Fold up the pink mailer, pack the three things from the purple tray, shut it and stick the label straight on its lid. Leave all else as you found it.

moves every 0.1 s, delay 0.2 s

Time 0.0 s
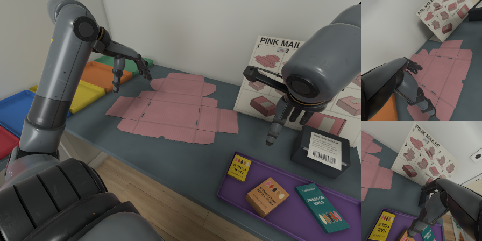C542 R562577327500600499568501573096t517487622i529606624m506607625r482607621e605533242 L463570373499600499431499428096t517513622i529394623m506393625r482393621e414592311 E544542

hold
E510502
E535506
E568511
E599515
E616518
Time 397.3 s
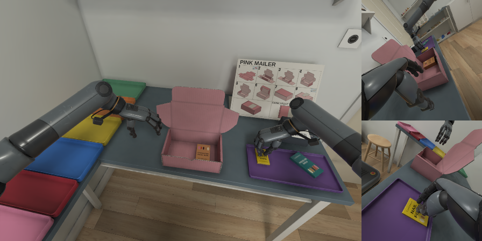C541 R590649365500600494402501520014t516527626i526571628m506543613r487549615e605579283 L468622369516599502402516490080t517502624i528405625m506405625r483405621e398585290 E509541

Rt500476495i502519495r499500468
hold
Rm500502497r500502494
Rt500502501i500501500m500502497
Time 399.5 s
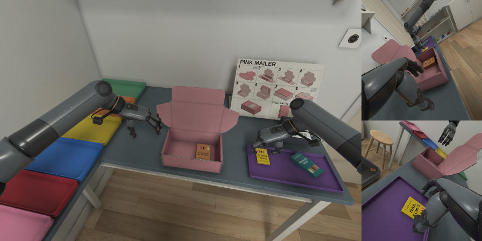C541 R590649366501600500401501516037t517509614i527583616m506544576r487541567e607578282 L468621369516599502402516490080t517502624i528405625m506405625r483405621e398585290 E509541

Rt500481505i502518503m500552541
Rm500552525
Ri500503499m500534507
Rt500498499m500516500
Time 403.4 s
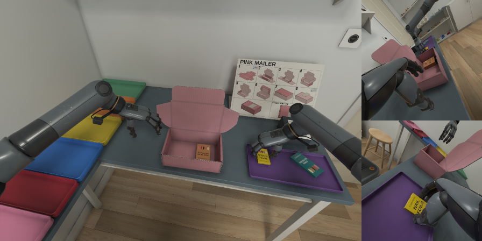C541 R591654366500600500401500517046t517514623i526577624m506576625r487540564e605581282 L468621369516599502402516490080t517502624i528405625m506405625r483405621e398585290 E509541

hold
Rr500500497
hold
R500501500
R500502500r500501498
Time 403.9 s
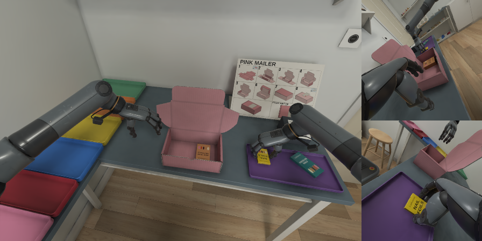C541 R591654366500600500401500517046t517514623i526576625m506576625r487540560e605581282 L468621369516599502402516490080t517502624i528405625m506405625r483405621e398585290 E509541

R500503500
R500504500
hold
hold
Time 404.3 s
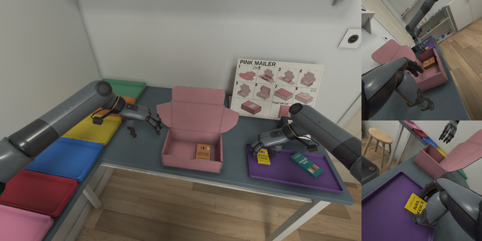C541 R591654366500600500402500517046t517514623i526576625m506576625r487541558e604581283 L468621369516599502402516490080t517502624i528405625m506405625r483405621e398585291 E509541

R501502500
R501500500
R501497501
R500495500
R500492500
R500492500
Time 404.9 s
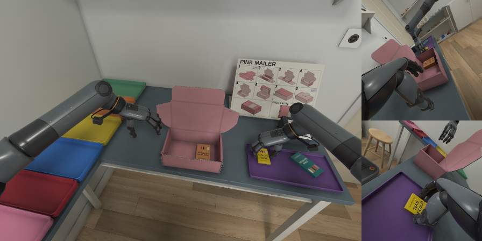C541 R591653366500600500401500517046t517514623i526576625m506576625r487541558e605580282 L468621369516599501402516490080t517502624i528405625m506405625r483405621e397585290 E509541

R500494500
hold
hold
hold
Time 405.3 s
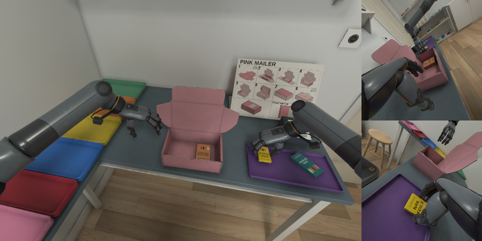C541 R591651366500600500402500517046t516514623i526576625m506576625r487541558e606579282 L468621369516599502402516490080t517502624i528405625m506405625r483405621e398585290 E509541

R498493500
R497485500
R496481500
R495482500
R492484500t502507500r500501500e505491498
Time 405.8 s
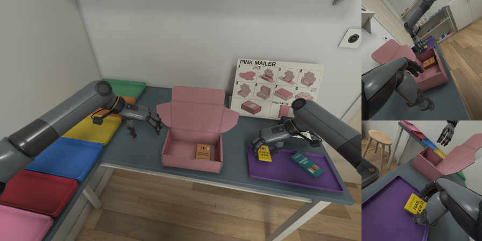C541 R590647366500600500401500517046t516514623i526576625m506576625r487541558e608578281 L468621369516599502402516490080t517502624i528405625m506405625r483405621e398585290 E509541

R489485500
R485486499
R482486499
R478486499
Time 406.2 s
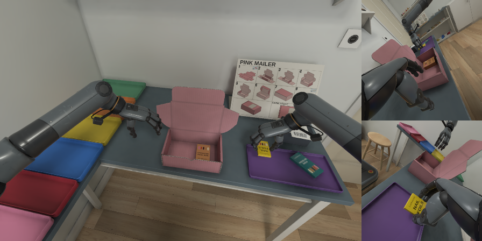C541 R586640366500600500401500517046t518514624i526576625m506576625r487542558e610575279 L468622369516599502402516490080t517502624i528405625m506405625r483405621e398585290 E509541

R476488500
R476491500t499507499
R477493499
R477494500500499501500
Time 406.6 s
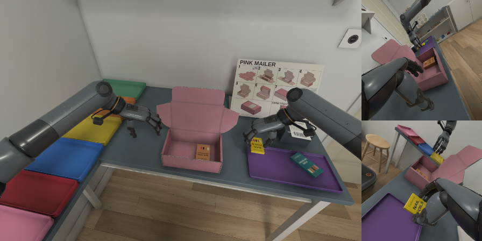C541 R577634366500600500401500517045t518514624i526576625m506576625r487542558e611574279 L468622369516599502402516490080t517502624i528405625m506405625r483405621e398585290 E509541

R475494501
R474495501500499500500e495497507
R474496501500498500500
R473498501
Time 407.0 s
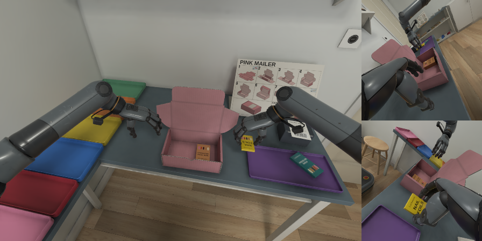C541 R566632366499600500401499516045t517514623i526576625m506576625r487542558e609574281 L468622369516599502402516490080t517502624i528405625m506405625r483405621e398585290 E509541

R474499501
R474499500
R474500500
R473501501
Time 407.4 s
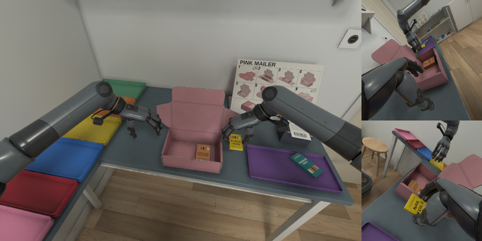C541 R554631366500600500401500515045t517514623i526576625m506576625r487542558e606575284 L468622369516599502402516490080t517502624i528405625m506405625r483405621e398585290 E509541

R473501501
R474501501e491499508
R476501500
R476502500
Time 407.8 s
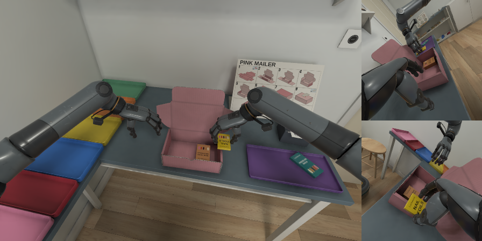C541 R542632367499600500401499515045t517514623i526576625m506576625r487542558e602575287 L468622369516599502402516490080t517502624i528405625m506405625r483405621e398585290 E509541

R476504501
R478507502
R481509502
R487513501
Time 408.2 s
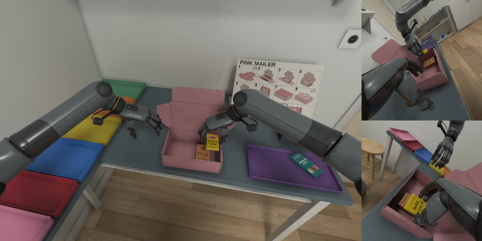C541 R532633367499600500401499515045t517514623i526576625m506576625r487542558e597577290 L468622369516599502402516490080t517502624i528405625m506405625r483405621e398585290 E509541

R493516501t502507500
R497519500
R499519500
R500519499
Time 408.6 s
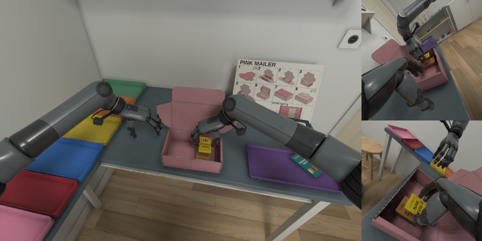C541 R527639368499600500401499515045t517514624i526576625m506576625r487542558e593580291 L468622369516599502402516490080t517502624i528405625m506405625r483405621e398585290 E509541

R499517499
R500513499t499507499
R500509499
R500506500
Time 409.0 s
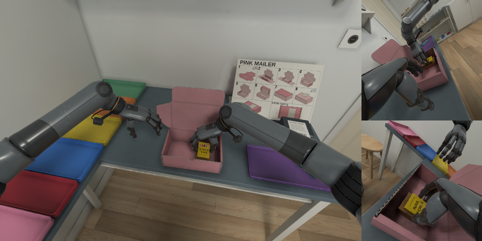C541 R526647368499600500401499515045t518514624i526576625m506576625r487542558e591583291 L468622369516599502402516490080t517502624i528405625m506405625r483405621e398585290 E509541

R501506500
hold
hold
R502503500t500504500i500499500m500499500e501497501
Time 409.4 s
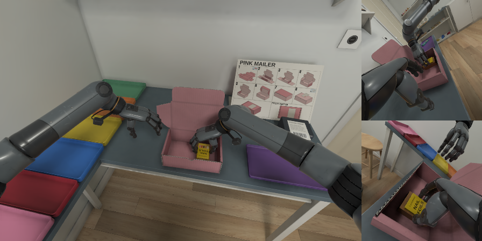C541 R526648368499600501401499515046t517513623i526576625m506575624r487542558e591584291 L468622370516599502402516490080t517502624i528405625m506405625r483405621e398585291 E509541

R502501500t500501500i500500501m500500501
R501501500t500499500i500501500m500501500
Rt500498500i500501500m500502500
Rt500497500i500502500m500503500
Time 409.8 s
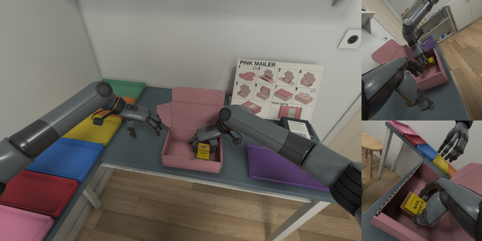C541 R526648368499600500401499515047t517513623i526577625m506576625r487542558e592583291 L468622369516599502402516490080t517502624i528405625m506405625r483405621e398585290 E509541

Rt500497500i500503500m500503500
Rt500492500i501511500m500510500r500499503
Rt500492500i501513499m500511500r500499505
Rt500495500i501509500m500509500r500499505
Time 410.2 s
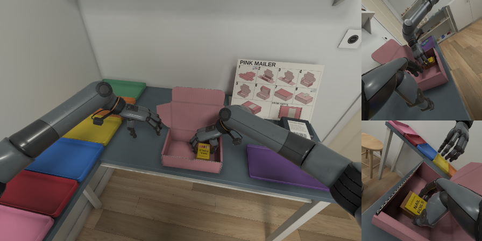C541 R527648368499600500401499515056t517509623i527581625m506581625r487542559e591583291 L468622369516599502402516490080t517502624i528405625m506405625r483405621e398585290 E509541

R500499500r500499505
R500491499r500499504
R500480499
R501473499
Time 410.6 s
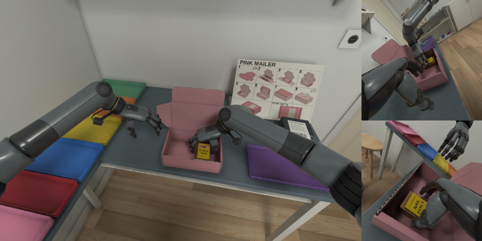C541 R527647367499600500401499515070t517504623i528590625m506590625r487540565e592582291 L468622369516599502402516490080t517502624i528405625m506405625r483405621e398585290 E509541

R502470498
R506472497500501500500
R512478496500504499500
R518485495499508499500
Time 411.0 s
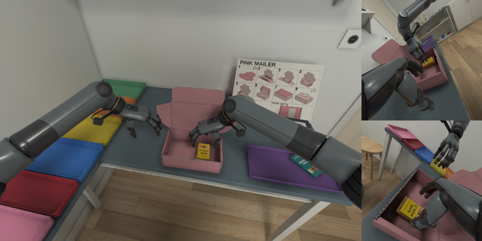C541 R528635367500600501401499515070t517504623i528590625m506590625r487540566e596578290 L468622369516599502402516490080t517502624i528405625m506405625r483405621e398585290 E509541

R522490494499512500500e523491486
R526493495500514500500
R529495495500515500500
R529497494500515500500
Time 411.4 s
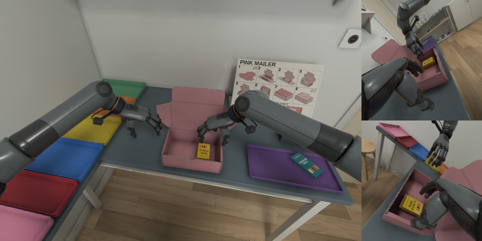C541 R537629364501600500405501532070t517504623i528590625m506590625r487540566e606573284 L468622369516599501402516490080t517502624i528405625m506405625r483405621e398585290 E509541

R528498494500515499500
R527499494500516499500
R526501494500517500500
R525501495500517500500
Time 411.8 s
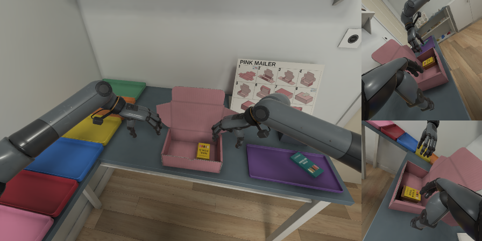C541 R549628362501600500415501553070t517504623i528590625m506590625r487540566e615571275 L468621369516599502402516490080t517502624i528405625m506405625r483405621e398585290 E509541

R525500496500517500500
R525500496500517500500
R525501495500517500500e511492483
R525501496500517500500
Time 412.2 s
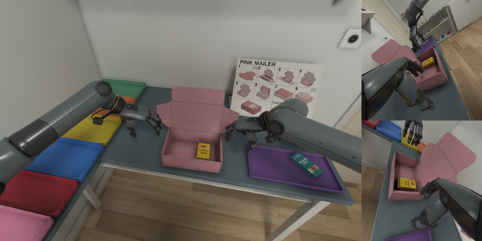C541 R560628360501600500432501574070t517504623i528590625m506590625r487540566e621569266 L468621369516599502402516490080t517502624i528405625m506405625r483405621e398585290 E509541

R525500497500517500500
R525500497500518500500
R525501496500518500500
R525501496500518500500
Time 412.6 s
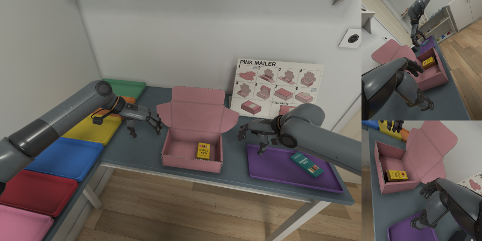C541 R571628358501600500455501589070t517504623i528590625m506590625r487540566e625567259 L468621369516599502402516490080t517502624i528405625m506405625r483405621e398585290 E509541

R526502496500518499500
R526503496500518499500
R525504496500518500500
R526503497500518500500
